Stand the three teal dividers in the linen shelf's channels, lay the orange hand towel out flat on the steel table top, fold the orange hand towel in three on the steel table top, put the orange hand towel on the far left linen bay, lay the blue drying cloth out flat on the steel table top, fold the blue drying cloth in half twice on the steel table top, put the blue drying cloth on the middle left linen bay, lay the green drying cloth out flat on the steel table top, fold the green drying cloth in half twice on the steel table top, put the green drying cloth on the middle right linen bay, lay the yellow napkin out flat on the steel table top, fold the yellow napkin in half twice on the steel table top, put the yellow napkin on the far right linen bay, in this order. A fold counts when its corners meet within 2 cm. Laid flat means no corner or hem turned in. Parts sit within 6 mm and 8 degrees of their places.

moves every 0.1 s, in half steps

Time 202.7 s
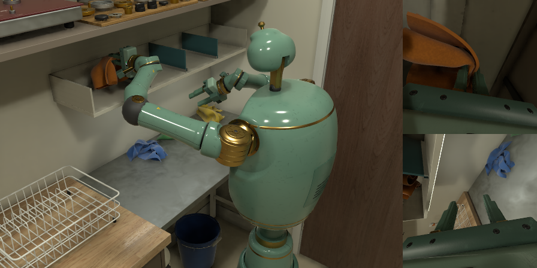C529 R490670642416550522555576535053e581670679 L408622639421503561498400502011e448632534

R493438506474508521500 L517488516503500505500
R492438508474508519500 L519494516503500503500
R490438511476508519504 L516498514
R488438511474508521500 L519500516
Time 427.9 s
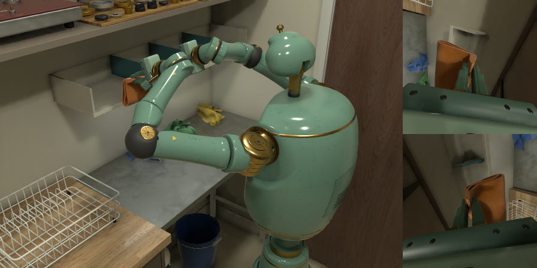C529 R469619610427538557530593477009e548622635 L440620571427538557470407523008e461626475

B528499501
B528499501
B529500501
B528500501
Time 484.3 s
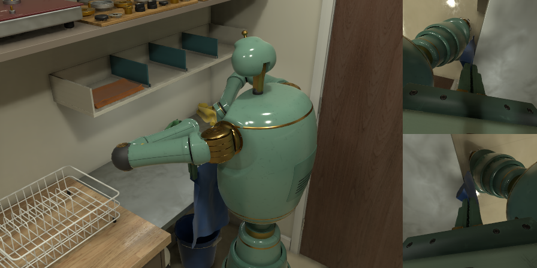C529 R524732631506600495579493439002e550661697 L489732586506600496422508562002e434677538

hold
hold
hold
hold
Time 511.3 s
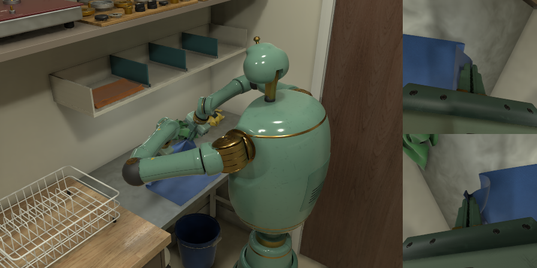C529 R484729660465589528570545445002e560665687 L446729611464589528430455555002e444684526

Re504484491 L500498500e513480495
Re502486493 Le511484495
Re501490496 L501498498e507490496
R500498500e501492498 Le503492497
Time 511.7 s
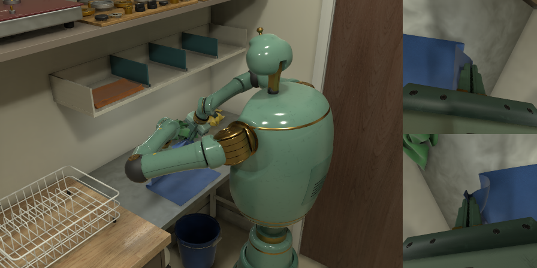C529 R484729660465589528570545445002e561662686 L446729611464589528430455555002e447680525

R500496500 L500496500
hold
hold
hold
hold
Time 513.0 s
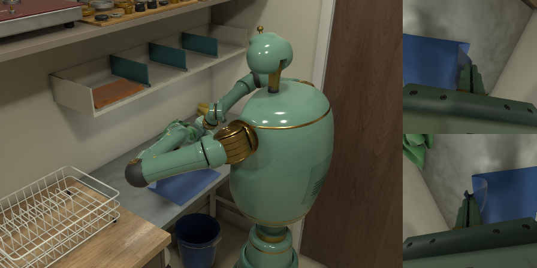C529 R493731654460586531568550447002e564664687 L454731604461587531431450553002e447682520

R529522478505500503500 L525522477503500503500
R528526480505500503500 L527526477503500505500
R526528481503500503500 L526528479503500505500
R527532483503500503500 L524532479
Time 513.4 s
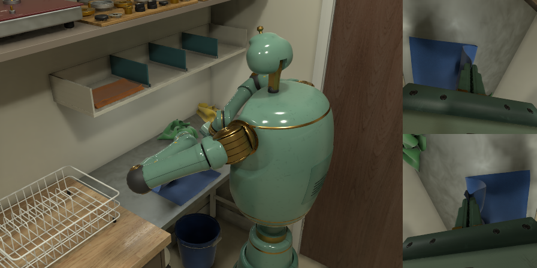C529 R499736649458585533567553448002e564669686 L460736599458585533433447552002e449686517

R525532483503500505500 L522532482503500503500
R523532484505500503500 L520532482503500505500
R521532484505500503500 L518534483503500505500
R519534487503502503500 L516534483503500505500
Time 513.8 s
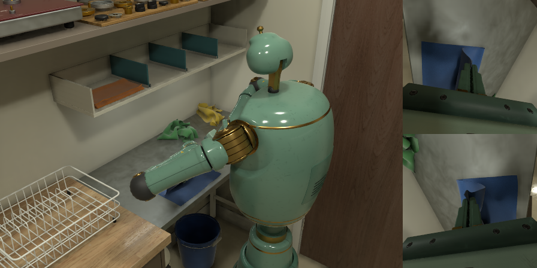C529 R504743645455582535565557450002e564675685 L465744596456583535435444551002e452692515

R519536487503502505500 L518536481503500505500
R519538485505500505500 L518536481503500505500
R515534486 L516532483
R514530488503500503500 L513528486501500504500
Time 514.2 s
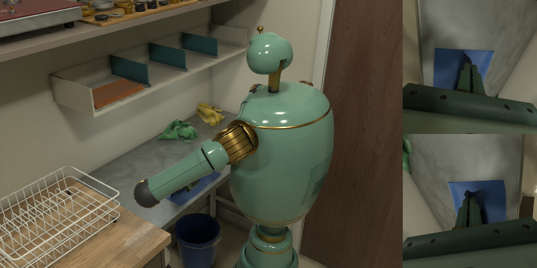C529 R507751642453580537563560451002e565683682 L469751592453580537437440549002e455696512

R511524493503500503500e499516490 L510522489501498504500
R507518496 L506516492
R504508499 L503510495500500502500
R502504500
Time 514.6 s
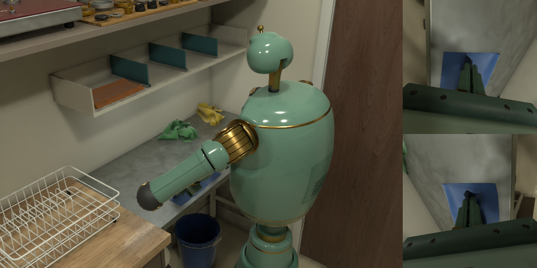C529 R509755641451579537562561452002e565685681 L471755591452579538437439548002e456698512

hold
hold
hold
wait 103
R497492505 L495492503
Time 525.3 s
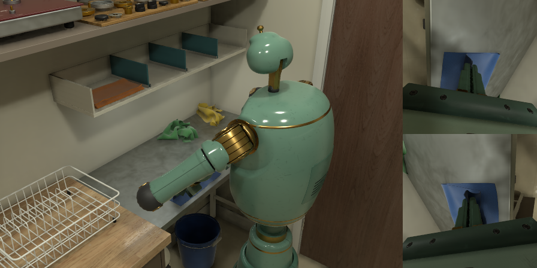C529 R509755641451579537562561452002e565685681 L470755591452579538438439549002e456698512

R492484510 L489482507
R487474516 L483474513500500498500
R484468519500500498500 L479468516
R481464521 L476462519498500499500
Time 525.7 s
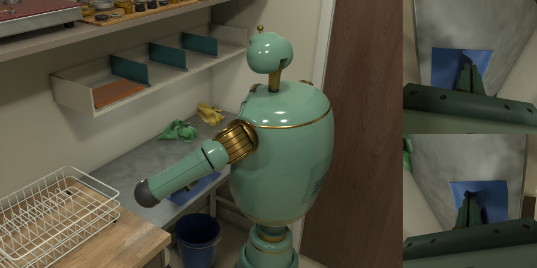C529 R506749644452579537563561451002e565681683 L467749594453580538437440549002e455696512

R477460524500502498500 L474458521
R476460527499502496500 L471460522498500499500e482470517
R472460526 L467462523
R470456526499500496500 L467458523498498499500
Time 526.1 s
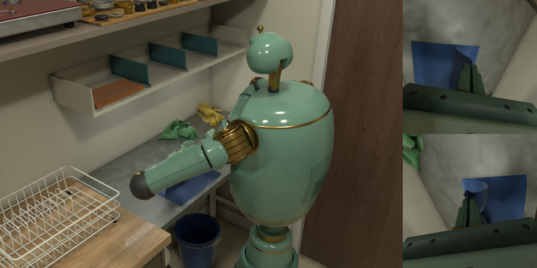C529 R500741649453581536564559451002e564674685 L461741599454581537436441550002e451690515

R470454526497500497500e496454509 L469456522497498497500
R472454528497500497500 L471456522497500497500
R472452528497500497500 L469456522495500497500
R470456528499502494500 L467456523495500497500
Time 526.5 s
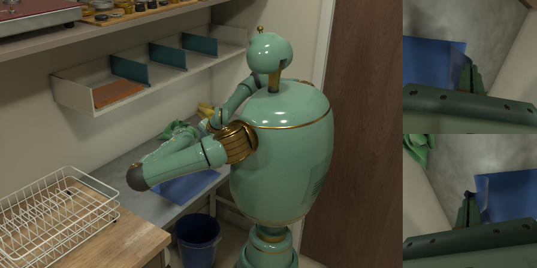C529 R494731654455583534565556449002e564666687 L455731604456583535435444551002e448684519

R470462526499502494500 L467460523497500497500
R468474529497500495500 L467472523497500497500
R466484529497500497500 L463484526497498497500
R463492534499500496500 L460494529497498497500
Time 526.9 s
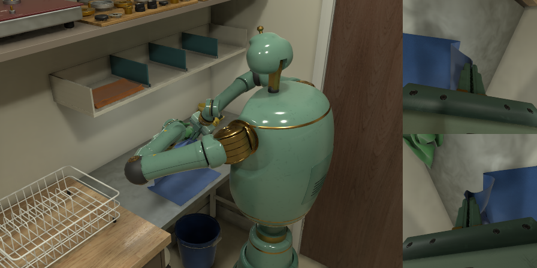C529 R486727659458585532567553448002e563661687 L447727610459585533433448552002e447680522

R461498535 L458498529497500497500
R463502532500500498500 L459502527498500499500
R466506529498502499500 L465504525498500499500
R472504526 L472506522
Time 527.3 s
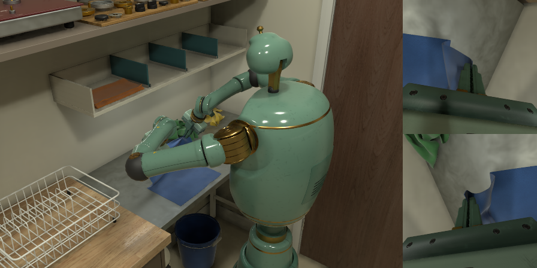C529 R478728665460586531568550447002e560662685 L440728616461587531432450553002e447680527

R480502520500500498500 L479504516
R490500511 L487502507
hold
hold
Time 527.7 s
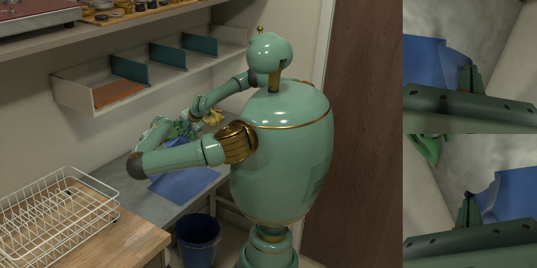C529 R476728667461587531569550447002e559662685 L438728617461587531432450553002e447680529

hold
hold
hold
hold
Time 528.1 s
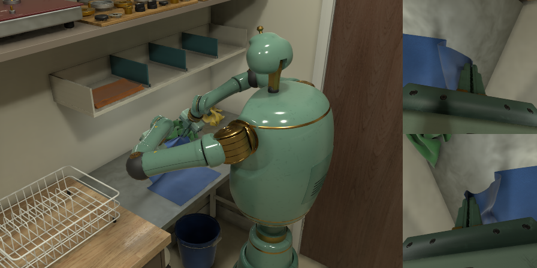C529 R476728667460587531569550447002e559662685 L438728617461587531432450553002e447680528

hold
R508500498 L503500495
R513502493 L510500491
R520504489502500501500 L517502485
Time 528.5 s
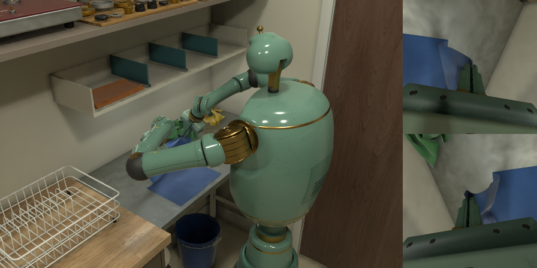C529 R478728666460586531568550447002e560662685 L439728616461586531432450553002e447680528

R525506483 L522506480500500502500
R528510480502502501500 L526508479
R528514480 L527510477500500502500
R528514480502500501500 L527512475501500504500
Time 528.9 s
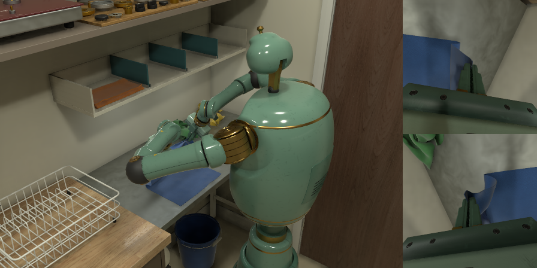C529 R483731662459585532567552448002e562664686 L445731612460586532433448553002e447681525

R526514481502500501500 L527516475
R527516483502500501500 L525516477502498501500
R529520482502500501500 L526518479502498501500
R529522482503500503500 L524522479501500504500
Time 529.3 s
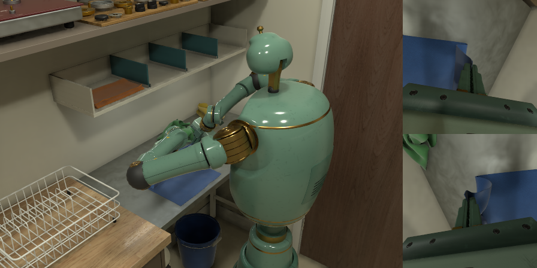C529 R489734657457584533567554449002e563666686 L451734607458584534433446552002e448684521

R527524483e504512499 L522524480501500504500
R527526483502502501500 L522526480
R527526483502502501500 L520528480501500504500
R523526486502500501500 L518528481
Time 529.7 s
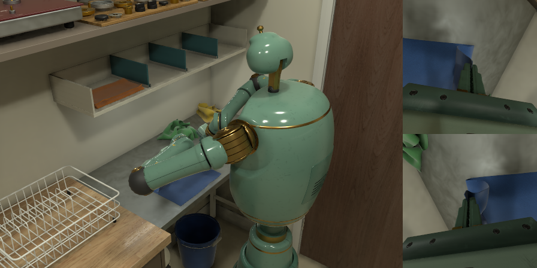C529 R494739654456583534565556449002e564670686 L455739604457583535434444551002e450688519

R520524489502500501500 L516526481500500502500
R515522492502500501500 L511522487500498502500
R511516493 L508516490500498502500
R506508499 L502508493500500502500
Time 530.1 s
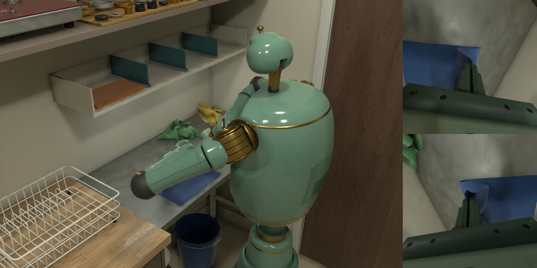C529 R497744651455582535565557450002e565674685 L458744601456582535435443550002e451691517

R502504501502502500500
hold
L498500499
hold
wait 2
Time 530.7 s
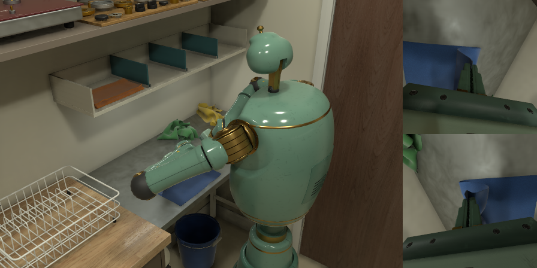C529 R497744651455582535565557450002e564674685 L458744601456582536435443550002e452691517

R506504500 L501504496
R510510498 L504508493
R514514497502500501500 L509514487500498502500
R515518496 L513518484
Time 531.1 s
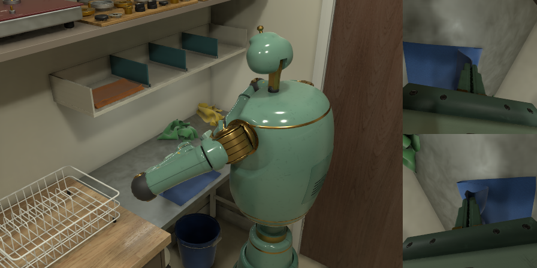C529 R498746650454581535564558450002e565676685 L459746600455582536435443550002e452692516

R519522493502500501500 L514520482501500504500
R520524491 L514522482e506508492
R522524490502502501500 L514524482501500504500
R524526490 L516526481
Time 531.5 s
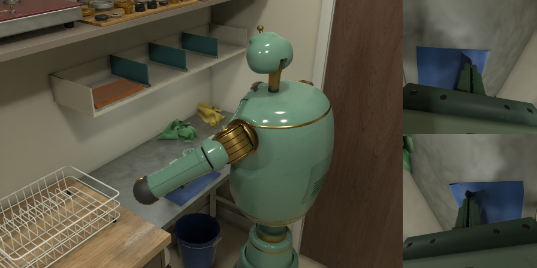C529 R501750648453581535564559451002e566680684 L463750598454581537436441550002e454695514

R524526488504502501500 L518526481500498502500
R524524488 L516526483
R524524490 L516526481
R524522490502500500500 L518526481501500504500
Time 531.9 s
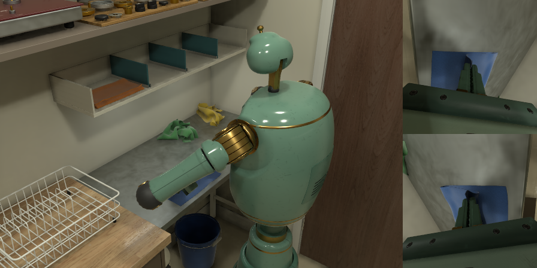C529 R506756644452580537563561451002e567685682 L467756594454580537436440549002e456698513

R522522490502500501500e500516494 L516522481
R518520491 L513518484
R515516494 L509514485
R512512497 L505510488
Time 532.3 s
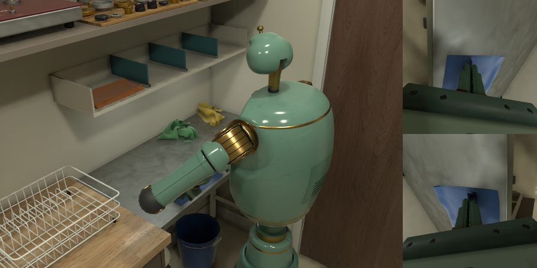C529 R510760642451579537562561452002e567689681 L471760591453579539437439549002e458701511

R508506500502502500500 L502506491
hold
hold
R503502505
R503502505501502498515 L497500497499498502514
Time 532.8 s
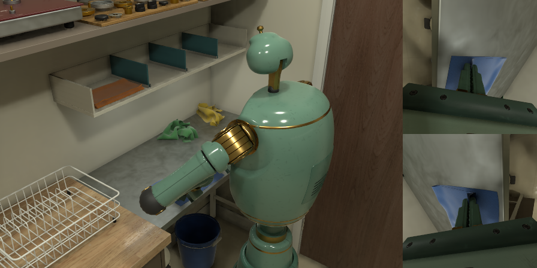C529 R511761641451579537562562452002e567689680 L472761591453579539437439549002e459702511

R505500505499502496507 L499498496496498499506
R509498502496500493511 L500498494495500495511
R507496496494500493500 L505496497494500493500
R505496495496500493500 L505496497494500493500
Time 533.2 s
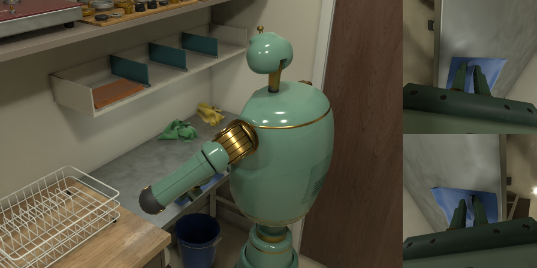C529 R512761641454582535564558450015e568688681 L472761590455582536436442550016e458701511

R503498497
hold
hold
hold
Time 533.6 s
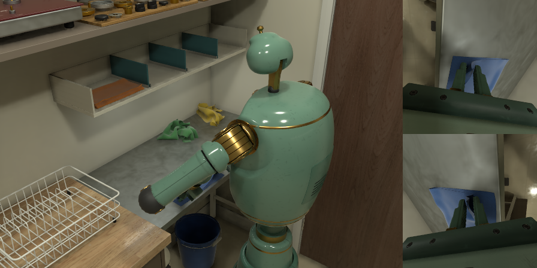C529 R512760641456583535565556450015e568688681 L472760590456583535435444551016e458701511

hold
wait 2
R503500497495500495500 L503500497497500495500
R505500497491500490500 L505502497493500489500
R511500493488500485500 L507502494488500485500e490484509
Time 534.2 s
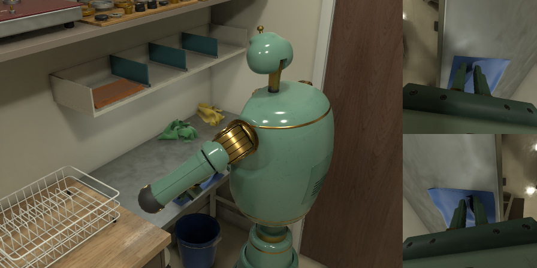C529 R513760641459585532567552448015e568687682 L473761589459585533432448552016e457700511

R514502490485500481500 L510502489485500481500e488482511
R517502487484500479500 L514500488482500480500
R521502484482500480500 L515500486482500480500
R522502482485500483500 L517500485485500483500
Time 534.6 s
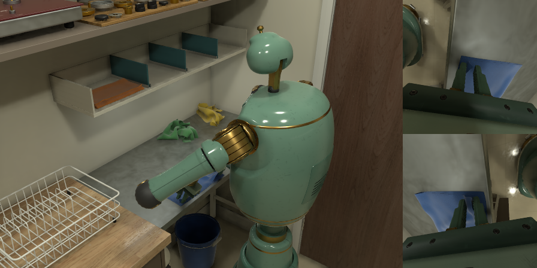C529 R517761638472593522574536443015e567683683 L476761587473594522426465558016e455697513

R526502481490500486500 L518500483488500486500
R526500481491500488500 L520500482491500488500
R522500482491500488500 L520500482491500490500
R515498488494500491500 L513498486494500491500
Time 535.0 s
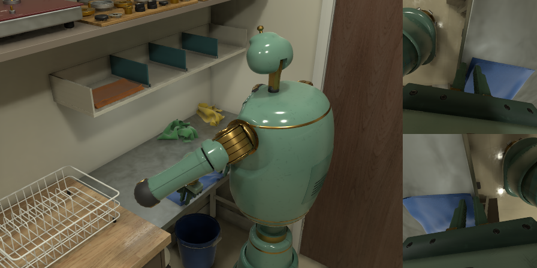C529 R521761635480597516577525441015e568682684 L479761584481597515424475560016e454696513

R509496494494500493505 L508496492494500493504
R505488497 L505488495497500495500
R502480500497500497500 L503480497497500497500
R502474500497500497497 L501476498
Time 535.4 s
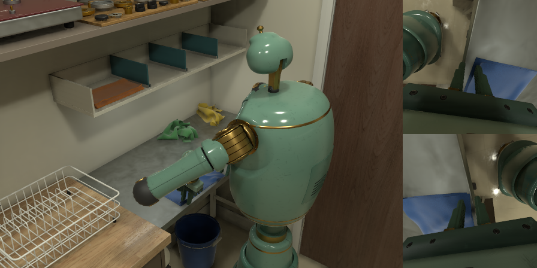C529 R523759633485598512578519440020e568680685 L481759582486598512423481560020e453694513

R502474500 L502476500498500499500
R502478500 L502480500
R502484500500500498507 L502484500500500498503
L502490500
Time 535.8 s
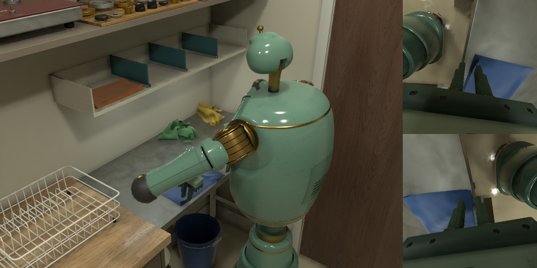C529 R523755633486598511578518440020e567677685 L481755582486598511422483561020e452692514

R500496500
L500500500500500500495
hold
hold
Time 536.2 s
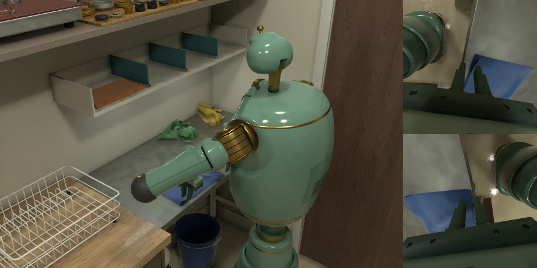C529 R523754633486599511578517440017e567677686 L481754582487599511422483561018e452692514

hold
hold
R497496497500506500505 L493494506500506500500
R492492492500512500506 L485490512500512500506
R486486485498518500500 L474486519498520500500
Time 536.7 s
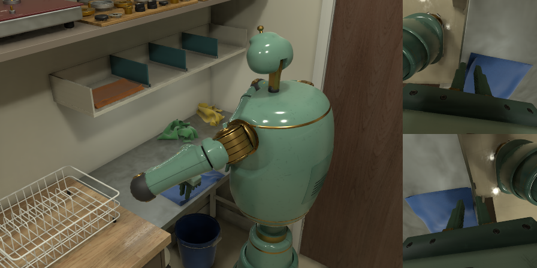C529 R522753632487599511574517435023e566676685 L479753584488599511426483565024e452691514

R482482480498522500505 L467482525498528500511
R479480476498528500500 L464480528498532500500
R479480474498530499505 L462480528498534500504
R477480473498530499500 L462480528498536499500
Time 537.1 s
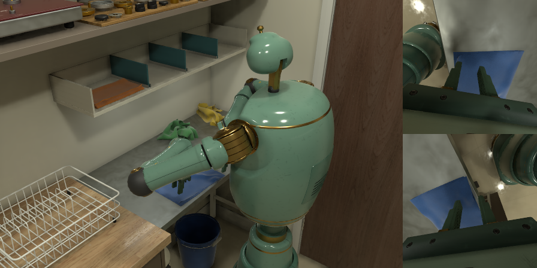C529 R518749627490599512559516421033e558674682 L471749590491599512445485582033e450687516

R475484473498530500504 L461482526498536499505
R474488472498530500500 L463488524498536500500
R474492470498532500500 L467494523498536500500
R471496468498534499500 L471496524498534500500
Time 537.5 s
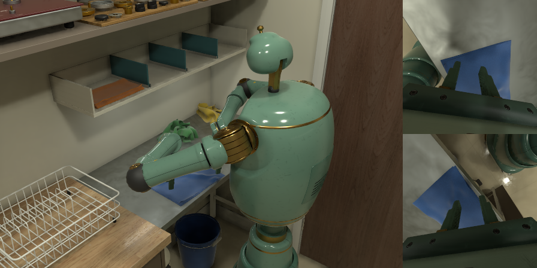C529 R512746621493599513538515409037e549672676 L463747595494599512469487594038e448684518

R469498469496534499500 L473498523498532500500
R469498469496534501500 L475500523498532500500
R469500467498536500500 L477500522500532500500
R466500465498536500500 L479498522500532500500
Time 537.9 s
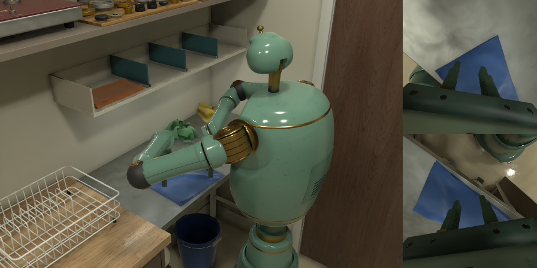C529 R505747614497599512512513402037e541672669 L457747600498599512492488599038e448684522

R466500465496536501500 L479500522498534500500
R464502466496536501500 L479502522498532500500
R461502462498536500500 L481502521498532500500
R459500461498534500500 L482502519498532500500
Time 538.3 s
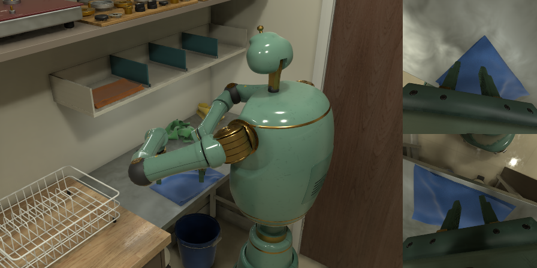C529 R497747606500599511485511402037e533672660 L453747605501599510517490598038e449684527

R457500461496536501500 L484502517498532500500
R458504463496536501500 L486502516498532500500
R457508461498534500500 L486502518498534500500
R457514460498536500500 L486510516498534500500
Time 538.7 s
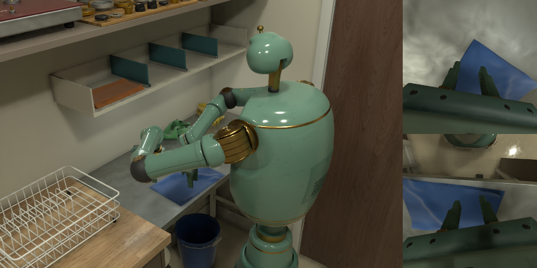C529 R488748598503600509462510408037e527673649 L450748608503600508538492592038e449685532

R454520458496536501500 L489518515500534500500
R455524460497532503500 L491526513500532500500
R460526463499528502500 L492528510498528500500
R467522469498522500500 L496524507498524500500
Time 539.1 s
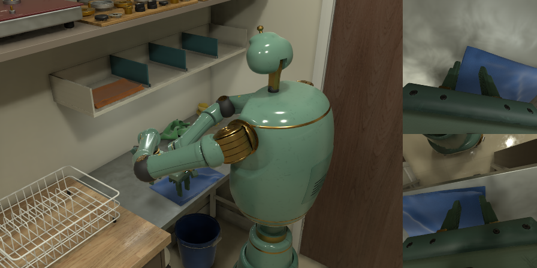C529 R478754589505600506439508421037e523677637 L447754611505600506561492579038e452688536

R475518475498516500500 L500516506500516502500
R486510487 L501506504500508502500
L500502500
R500498502500500502500
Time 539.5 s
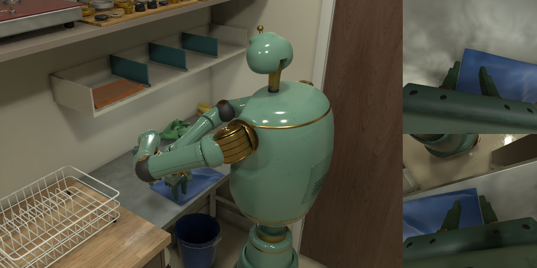C529 R475756586505600505435507425037e523679631 L447756612505600505565493575038e453689538

hold
hold
R500504500 L500502500
R498508500500500500505 L499506502
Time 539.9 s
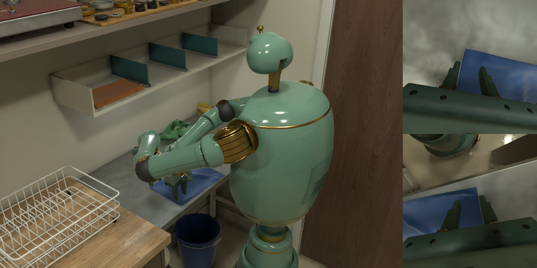C529 R475756587505600506435507425037e523679631 L447756612505600505565493575038e453689538

R499512502 L499512504501500498500
R499514502502500500500 L499516504
R499518502 L499518502502500500500
R500518500501500498500 L500518500502500500500
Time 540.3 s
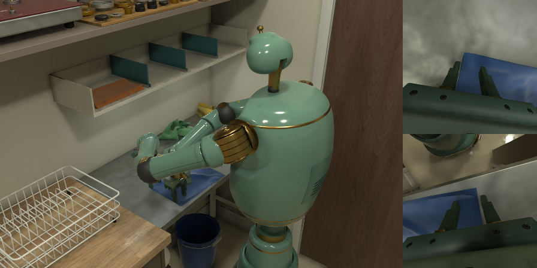C529 R474760587506600507435509425042e523681629 L446760612506600506565491575038e454691539

R500518500 L500520500
R502516500500500500503 L502518500502500500500
R502514500 L502514500
R500510500502500500494 L500508500
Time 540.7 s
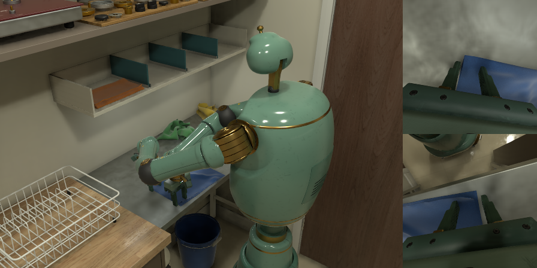C529 R475763587506600507435509425045e523683627 L446764612507600507565490575038e455693539

R500506500 L500504500
hold
hold
hold
hold
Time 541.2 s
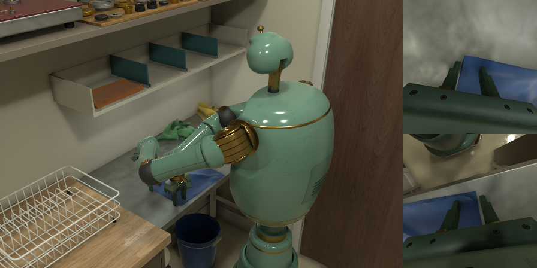C529 R474763587506600507435510425039e523684626 L446764612506600507565490575038e455693539

R502500501500500500496 L500502500500500500496
R503500503500500500492 L502502501500500500492
R503500505 L505500503
R503500505500500500495 L505500505501500498495
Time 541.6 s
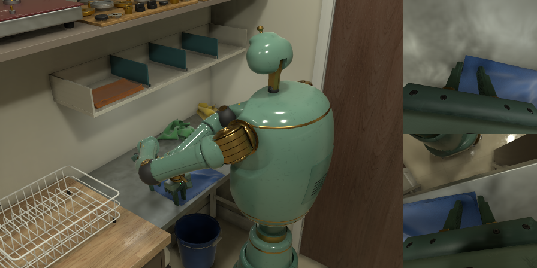C529 R475764588506600507435510425027e524684627 L447764613506600507565491575025e455693539

R505500505 L505500505
R504500501500500500496 L503500505500500500496
R504500501 L505500505500502500497
R505500503500500500496 L505500505500502500496
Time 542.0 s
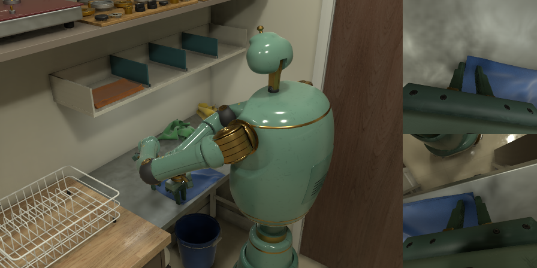C529 R476764588506600507435509425023e524684628 L447764614507600507565490575022e455693540

L505500503500500500500
R503498503500500500495 L505500503500500500490
R503498505 L503498503
R503500503500500500497 L503498503500500500497
